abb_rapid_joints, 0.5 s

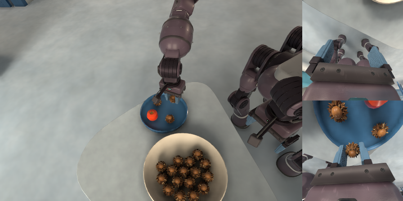R joints 47 51 -43 97 42 -71 15, 566 -263 475, -1 1 -100, 53 -85 -1, 35. L joints 23 -4 -19 121 -12 -108 20, 453 78 584, 0 0 -100, 0 -100 0, 94. Torso joints 76. Camera 804 179 1113, -18 -59 -78, -88 46 -15
T_ROB_R: MoveAbsJ [46.9,51.1,-43.2,96.6,42.0,-71.3,15.1], vmax, fine, tool0;
T_ROB_R: g_MoveTo 35.3;
T_ROB_L: MoveAbsJ [22.9,-3.8,-18.7,120.8,-11.8,-107.9,19.7], vmax, fine, tool0;
T_ROB_L: g_MoveTo 94.0;
Set_torso [76.0];

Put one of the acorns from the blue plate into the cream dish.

T_ROB_R: MoveAbsJ [46.8,52.4,-42.4,99.4,42.9,-73.2,16.0], vmax, fine, tool0;
T_ROB_R: g_MoveTo 30.2;
